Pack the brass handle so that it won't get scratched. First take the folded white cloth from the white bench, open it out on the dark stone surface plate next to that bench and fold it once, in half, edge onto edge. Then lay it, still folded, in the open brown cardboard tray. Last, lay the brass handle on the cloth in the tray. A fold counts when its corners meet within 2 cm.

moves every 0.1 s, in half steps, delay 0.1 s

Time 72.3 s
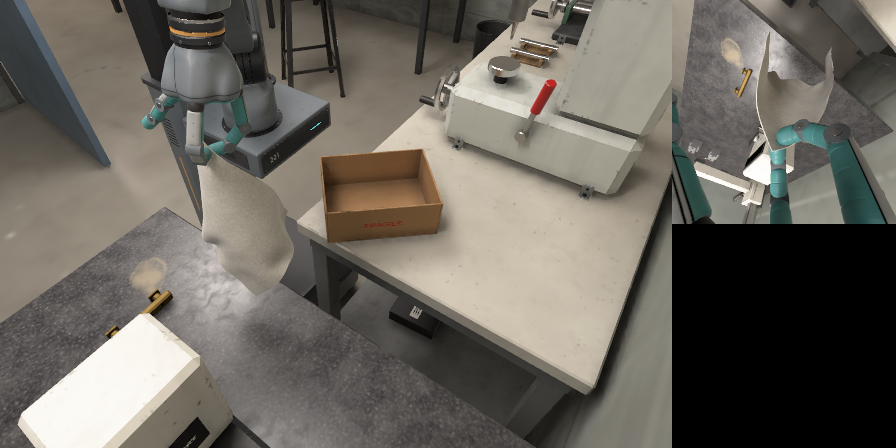C547 R456590364489598482585500448071t500385624i506497631m493496630e447539452

R572516531515522490500
R587520537516526487500
R591528538518528485500i487499490
R591538536518526485500
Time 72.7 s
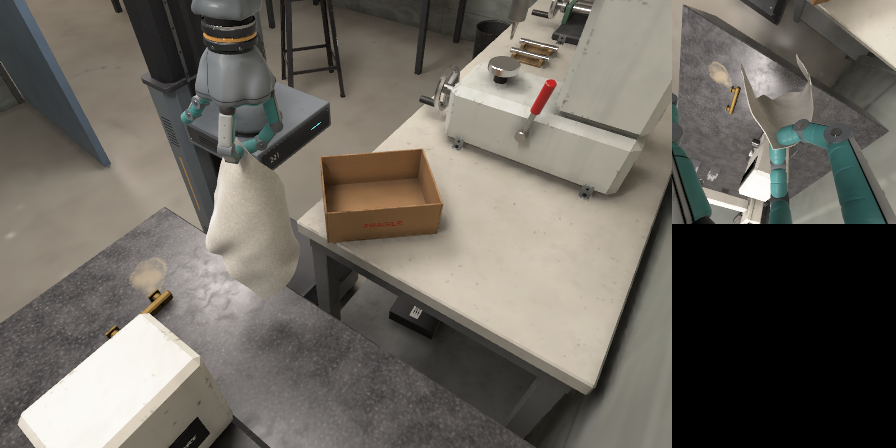C547 R467593369493599491578500438071t500385624i506497631m493496630e450541450

R575556529516522487500
R557572517511516490500
R535586507
R518594497
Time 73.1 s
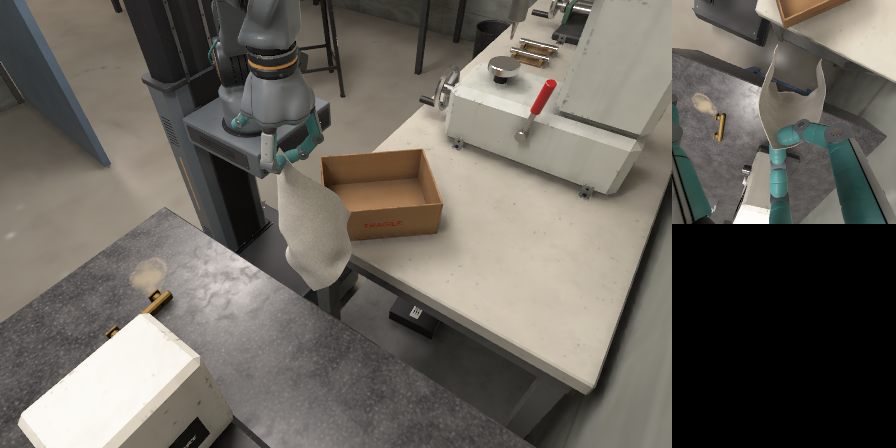C547 R479602374499600499570500429071t500385624i506498631m493496630e455543449

R506594489502502498500
R497594482
R488588476
R480584473
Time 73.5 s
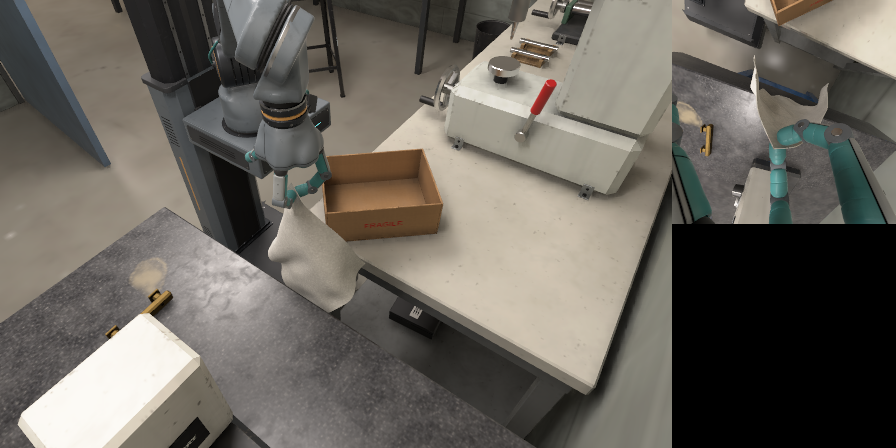C547 R480618372500600501570500428071t500385624i506498631m493496630e456545446

R473578468
R468574465
R464568461500502498500
R459562458502502498500
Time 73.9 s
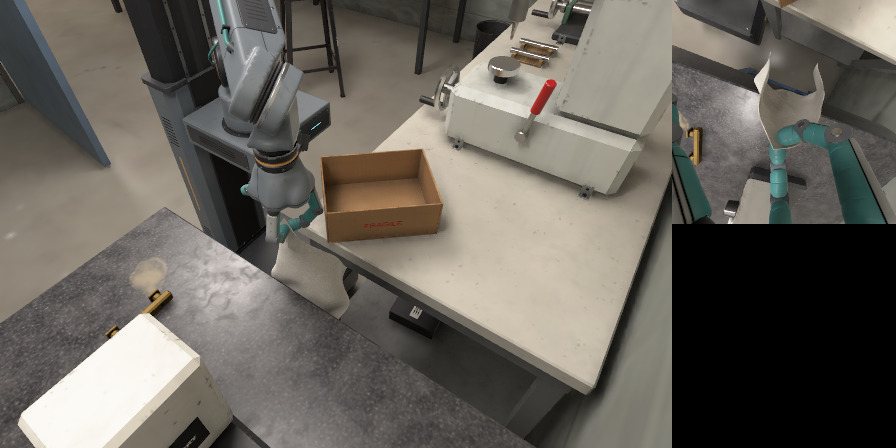C547 R476631366500600501570500428071t500385624i506498631m493496630e455549440

R455558457503504495500
R450552455503504495500
R446548456505506493500i487498491
R446544456507506491500
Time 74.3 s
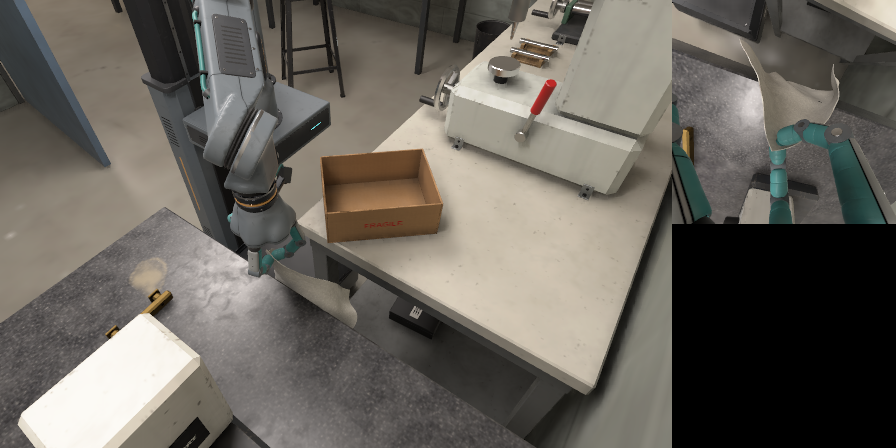C547 R469641359503600503568500427071t500385624i506498631m493496630e452556432

R446542454507508491500
R444540454507508491500
R447538458507508491500
R454534463507506493500
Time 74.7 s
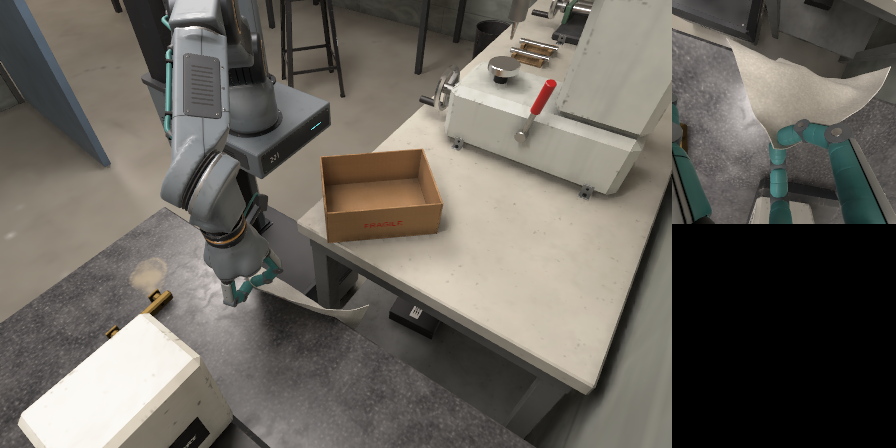C547 R460648351508599507565500424071t500385624i506498631m493496630e447565424

R468524475
R484512488502502498500
hold
hold
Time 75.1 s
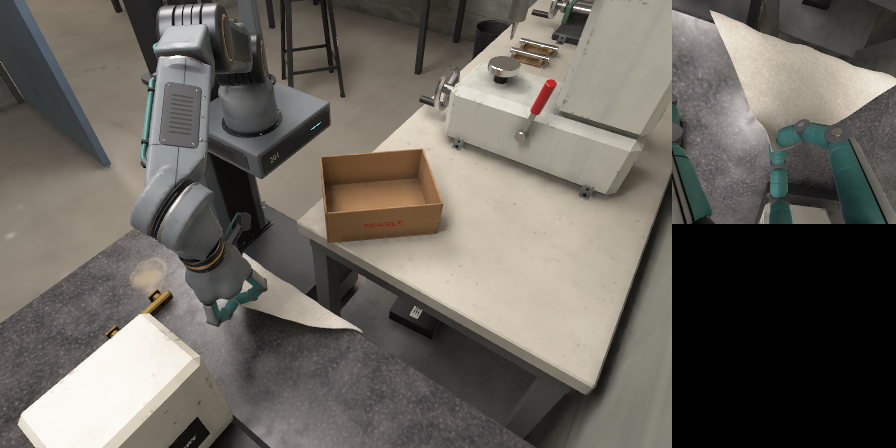C547 R455652347511599510563501423071t500385624i506498631m493496630e443573418

hold
hold
hold
R502496502
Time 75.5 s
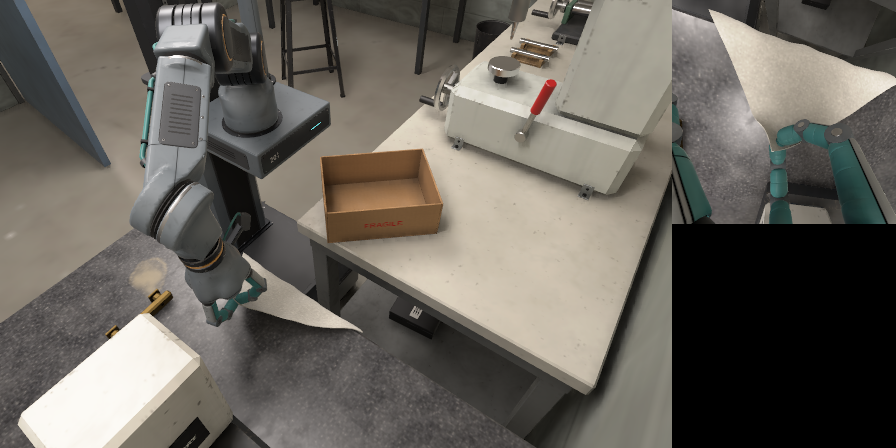C547 R455652347511599509563500422071t500385624i506498631m493496630e443573418

hold
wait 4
R480506491500504500500
R462514480500508500500
R445520472500512500500
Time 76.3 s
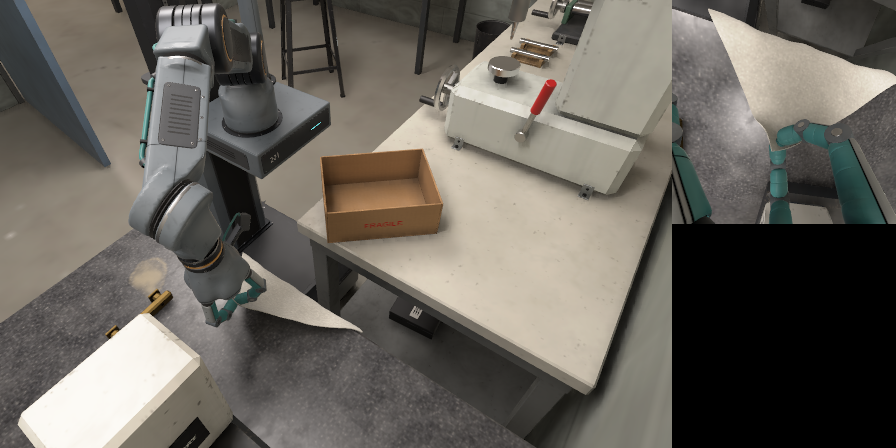C547 R454652347511599509562500422071t500385624i506498631m493496630e443573418

R438524469500514500500
R436524470498516500500
R435524472498516500500
R436522478498518500500
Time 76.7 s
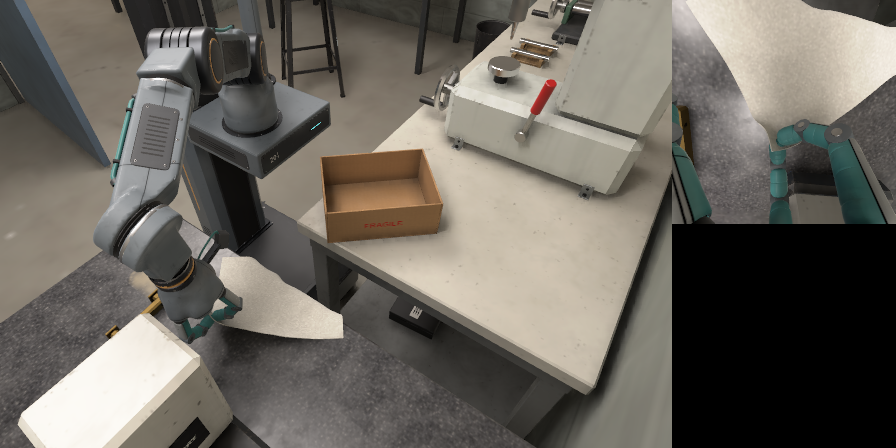C547 R444656341512599508556500417070t500385624i506498631m493496630e438580414

R437520486500520500500
R440520493500522500500
R445516499500522500500
R452514506498522500500
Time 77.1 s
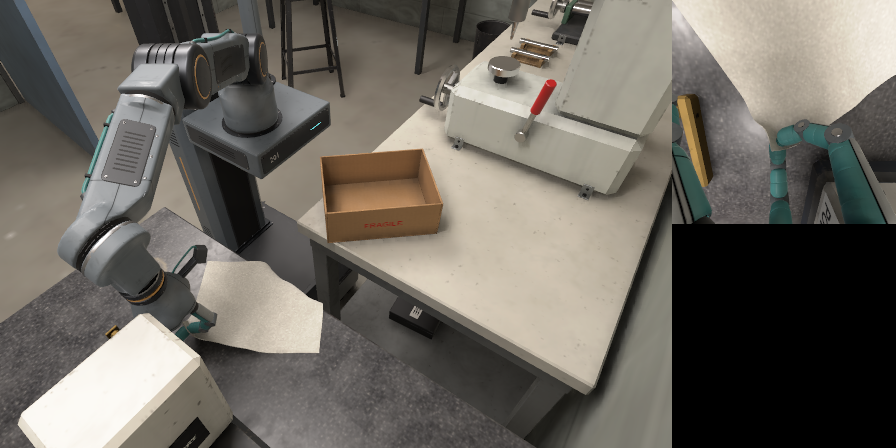C547 R434660339513599507546500411070t500385624i506498631m493496630e432585412

R455512509500520500500
R459510511500520500500
R459510511500520500500
R461508512500520500500
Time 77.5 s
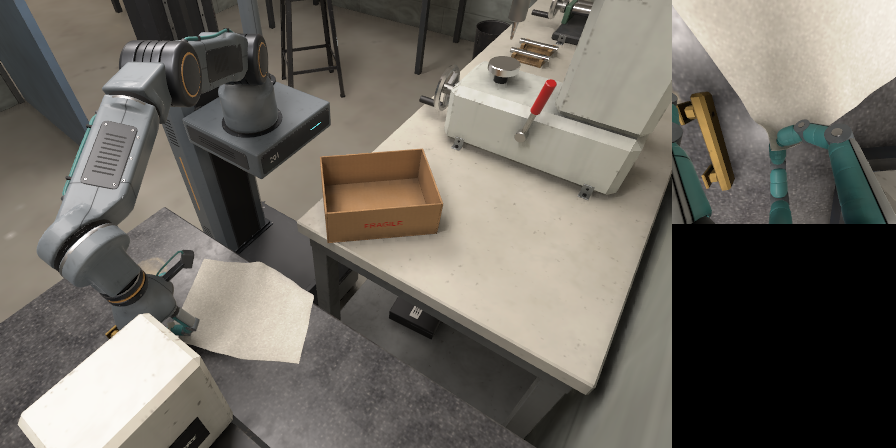C547 R427663340514599505535500406070t500385624i506498631m493496630e427584413

R465508510498518500500
R477504508
R486502504
R496500503500502500500
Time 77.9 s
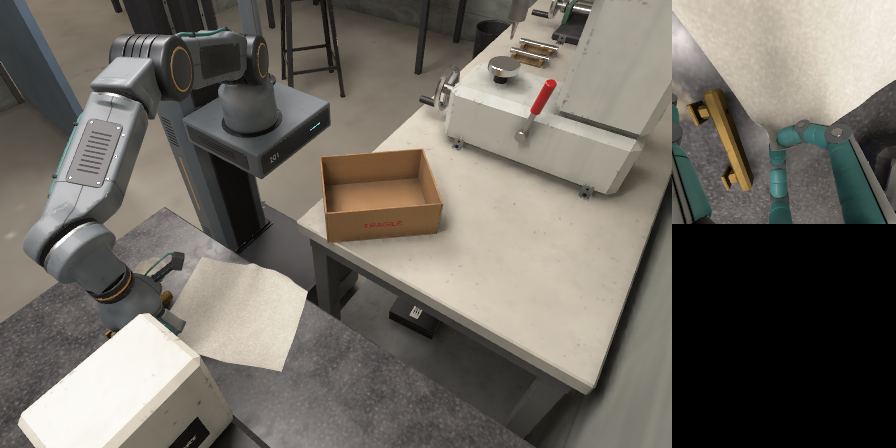C547 R421664341514599503527499404070t500385624i506498631m493496630e424582414

hold
R500498502
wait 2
Ri494502502m508503502
Ri510511508m491513508
Ri511511508m491513508
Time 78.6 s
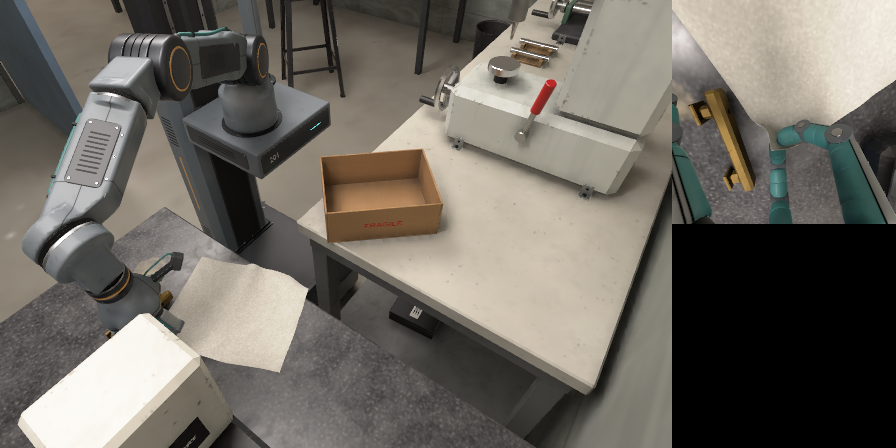C547 R421664341514599503526500403071t500385624i506499633m492497632e424582414

Ri513509507m489511507
Ri512507506m489508506
Ri510506505m491506505
Ri508505504m492505504
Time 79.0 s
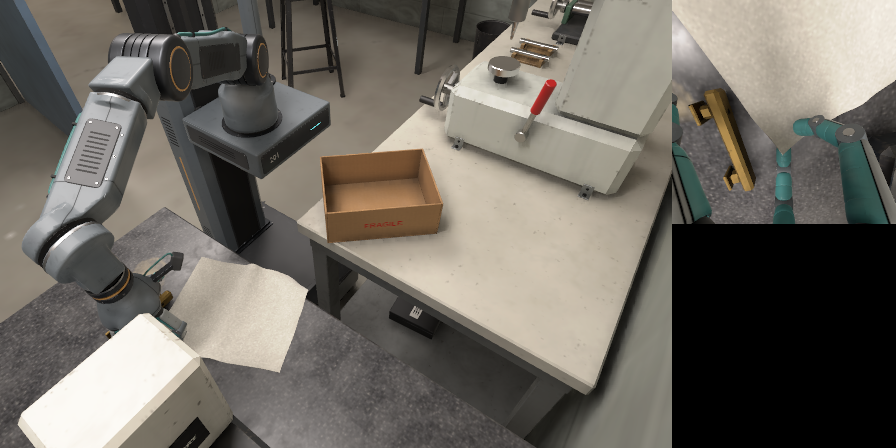C547 R421664341514599503526500403091t500385624i520511642m481511642e424582414

Rm494503503
Rm493503503
Rm492504503
Rm491505503
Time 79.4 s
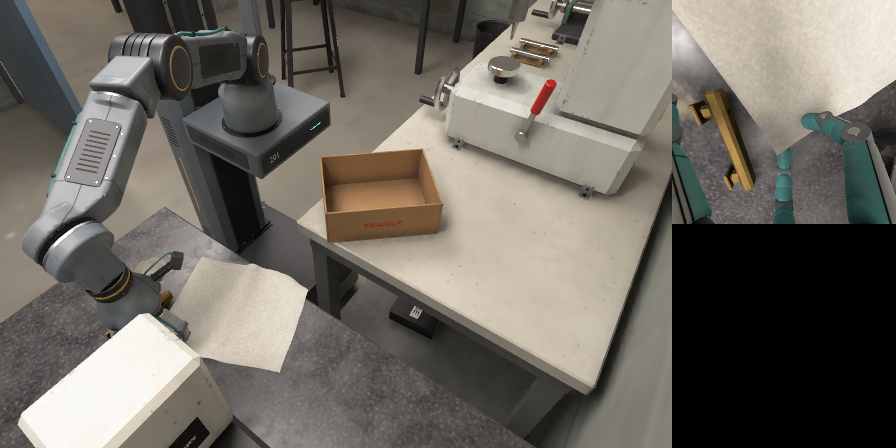C547 R421664341514599503526499403101t500385625i527516646m476514645e424582414

Rm490506503
Rm489506503
Rm488507503
R493498495t500533520i516509500m483510501
R482490489t500545522
R477472485501500504500t500538515
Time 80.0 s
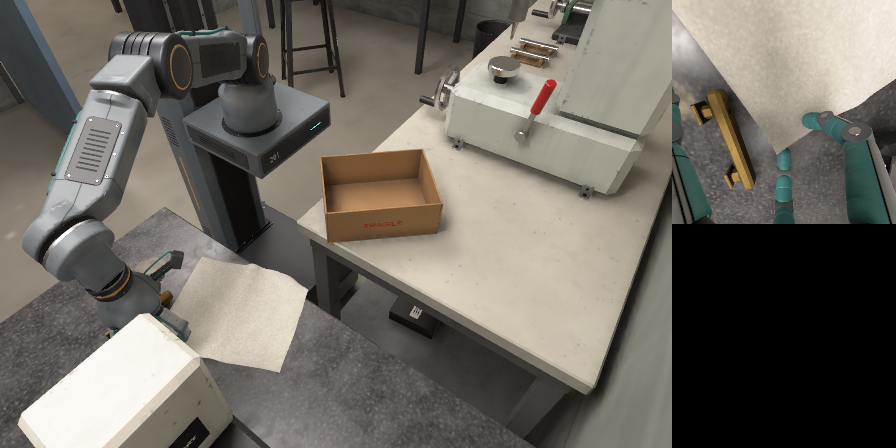C547 R421663341514599503526499403102t500393631i531518647m470517646e424582414

R480448489499498508500t500520506i494497500m505497500
R498426498498494511500t500515503i480489497m521488496
R516410514496490513500t500523502i476487494m523486494
R545414529496484515500t500529499i479488492m520488492
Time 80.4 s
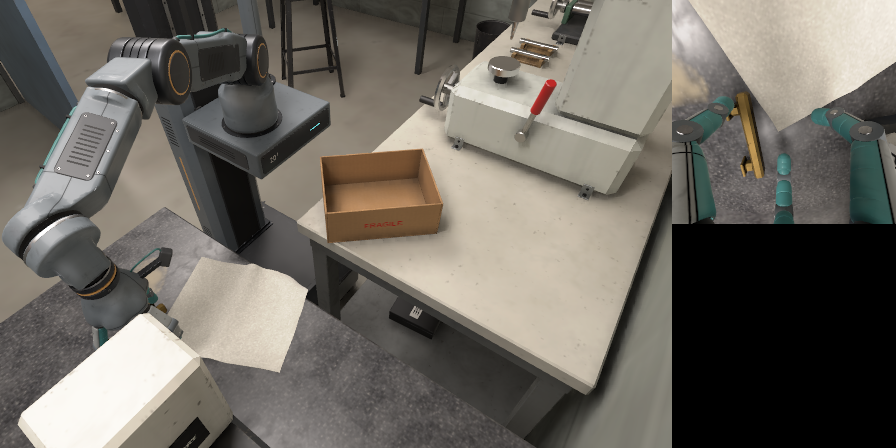C547 R418657339510599503527500404080t500432647i533519646m468519646e423582414

R572424543496478513500t500510498i519511503m480511503
R591436552498474511500
R602444559497472507500
R600450557499474506500i509505500
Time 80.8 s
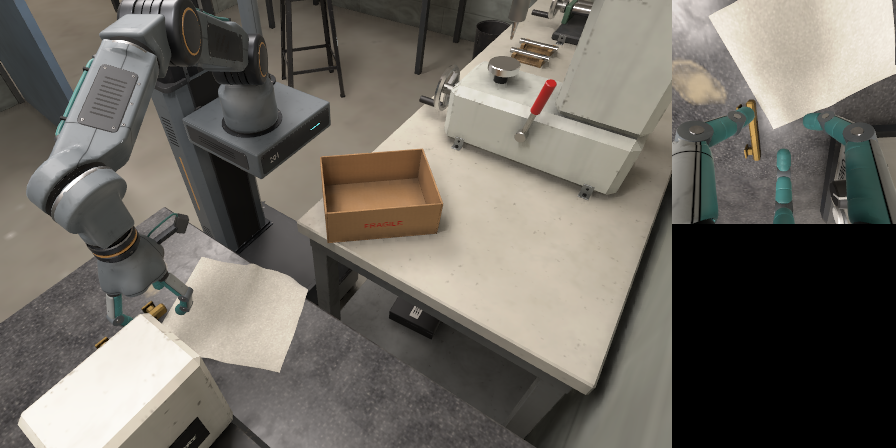C547 R427644344503600501537500407069t500452647i534520647m466520646e431568421

R589458551499476504500m497502500
R564470536501482504500
R536482521
R516492510500496500500
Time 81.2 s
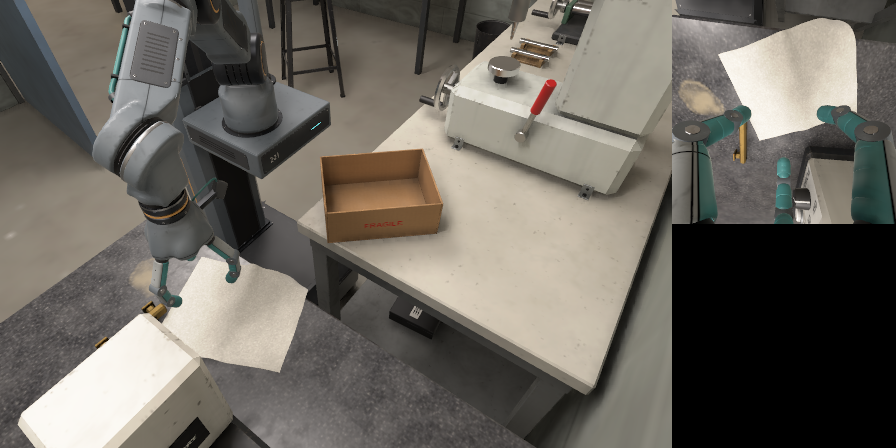C547 R442637353500600500550500413084t500450646i543525647m457525647e439558429

hold
hold
hold
R507520503
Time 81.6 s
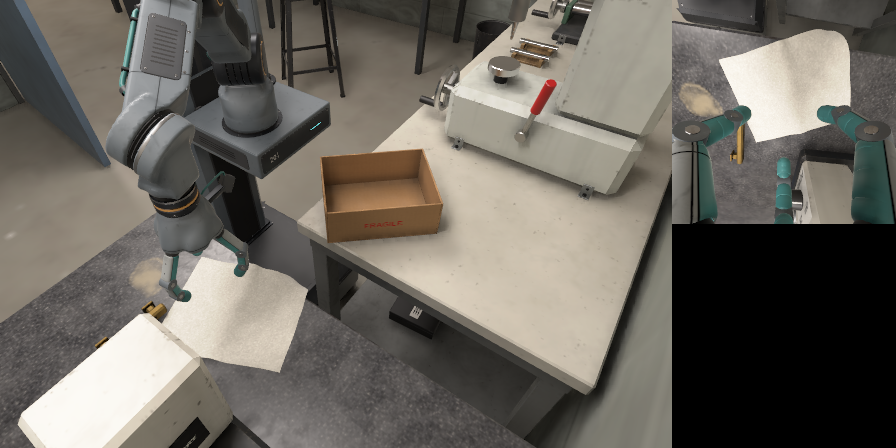C547 R444636354500600500551500414084t500450646i543525647m457525647e440556430

R513542504
R521572505
R525590506
R525596506
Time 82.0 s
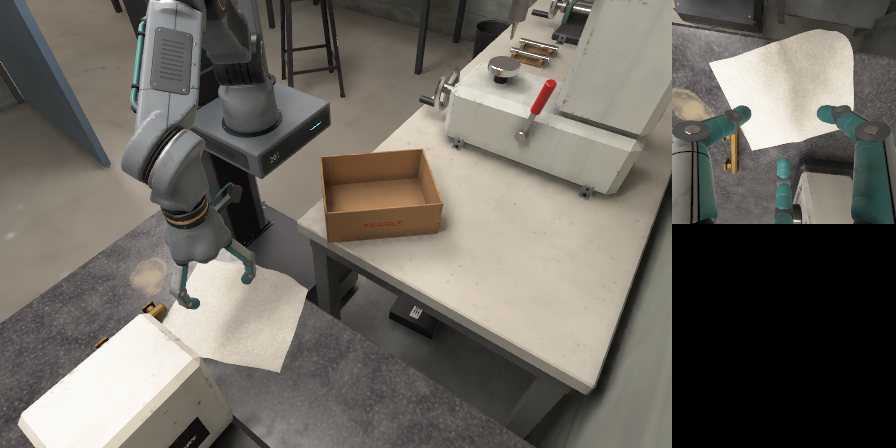C547 R446644354500600501551501414084t500450646i543525647m457525647e441558429

R521594507
R515578504
R509560503
R502536502
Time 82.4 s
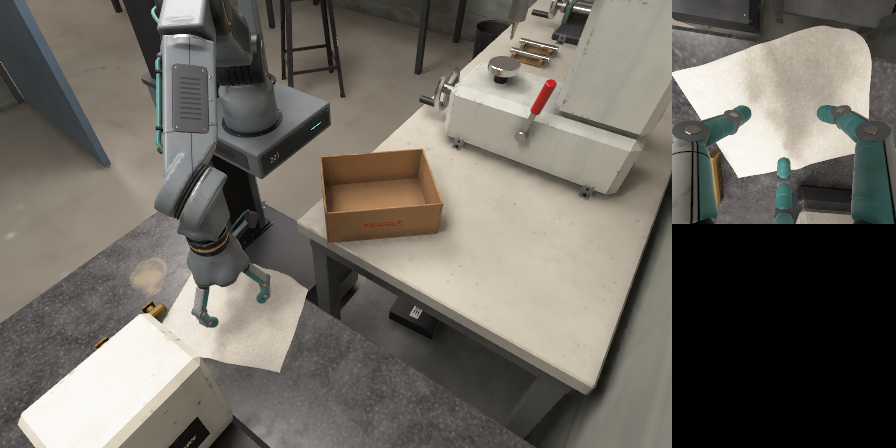C547 R449659355500600501551501414084t500450646i543525647m457525647e443562426

R500518502
hold
hold
hold
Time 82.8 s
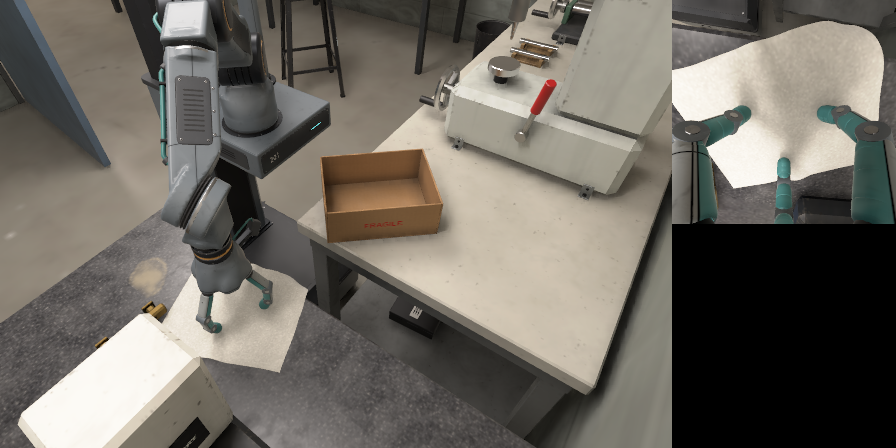C547 R450663355500600500551500414084t500450646i543525647m457525647e444564424

hold
R500500502
R500504502
R500506502
R500508500500498500500
R500508500
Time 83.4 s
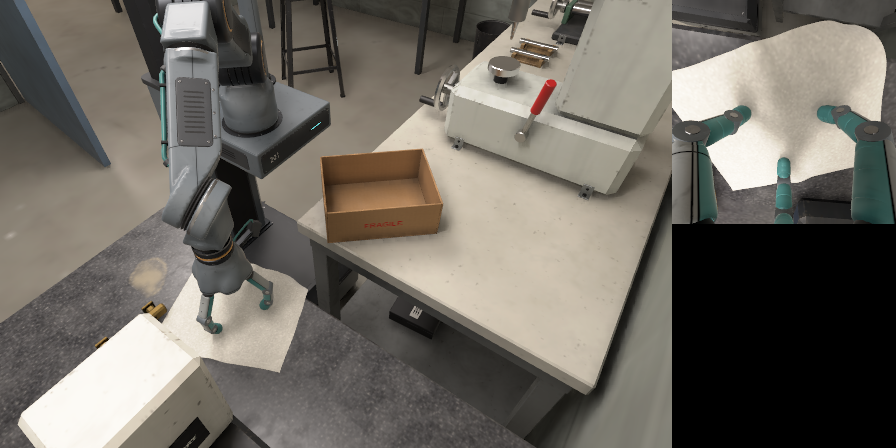C547 R450664355500600500551500414084t500450646i543525647m457525647e444564424

R500510500
R500498502
hold
hold
Rm500501500
